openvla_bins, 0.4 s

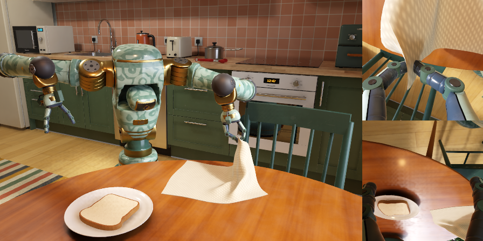R -356 15 895, 23 96 16, 45 -25 85, 83, tips 0 -50 96, 0 49 97. L 163 61 907, 25 95 20, -93 17 34, 0, tips 0 -5 93, 0 -11 94. Camera 417, 0 -96 -29

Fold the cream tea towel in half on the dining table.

128 128 128 128 128 128 255 128 128 128 128 128 128 79 121 143 119 138 97 0 128 128 128 128 128 128
